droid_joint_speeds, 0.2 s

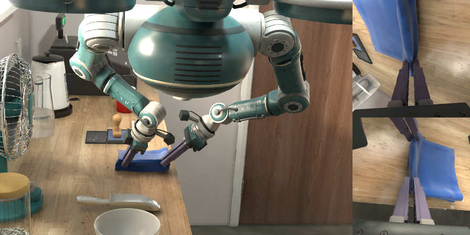R joints 32 32 -77 89 -116 29 -51, 290 19 42, 16 68 -72, 97 0 22, 7. L joints 62 15 -129 105 -156 90 34, 284 137 43, 52 30 -80, -84 0 -54, 7. Torso joints 770. Camera -1272 170 697, 94 -11 -31, -10 -99 5

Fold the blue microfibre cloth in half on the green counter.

[0.36, -0.09, 0.10, 0.02, 0.19, 0.35, 0.05, 0.95, 0.36, 0.19, 0.16, 0.18, 0.17, -0.04, -0.19, 0.92, 0.000]
